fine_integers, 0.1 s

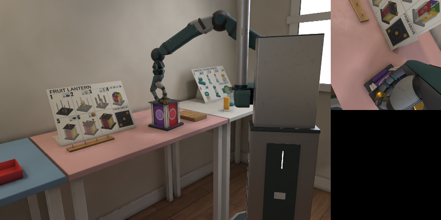R 48 568 175, -16 -58 -80, 21 77 -60, 13, tips 15 34 124, 22 60 125, 4 64 126. Base. Camera -1225 225 437, 94 25 -24, 25 -97 -4
4805,56808,17522,-3810,-28782,9612,1306,1528,3395,12378,2164,5995,12465,358,6407,12567,0,0,0

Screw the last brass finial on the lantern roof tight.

4869,56592,17500,-3657,-28824,9661,7,1526,3756,12242,2104,5776,12420,461,6077,12389,-3,0,4
